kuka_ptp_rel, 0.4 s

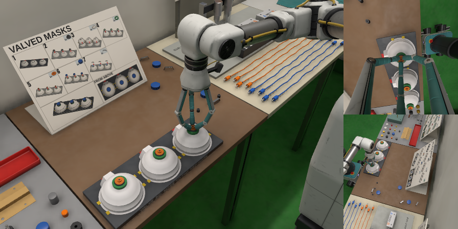R joints 67 46 -79 130 74 -95 -58, 435 -117 85, -3 2 -100, -76 65 4, 10, tips 0 -10 199, 11 6 199, -10 7 199. Torso joints 382. Base. Camera 11 396 719, 53 -53 -67, -71 -71 0

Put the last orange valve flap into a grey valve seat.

PTP_REL {A1 -0.08, A2 -0.08, A3 -0.07, A4 -0.02, A5 -0.13, A6 0.03, A7 0.06}
GRIP(0.0)
SET_thumb({thumb_x 0.0, thumb_y -4.7, thumb_z 1.6})
SET_index({index_x 3.5, index_y 2.1, index_z 1.5})
SET_middle({middle_x -3.9, middle_y 2.1, middle_z 1.5})
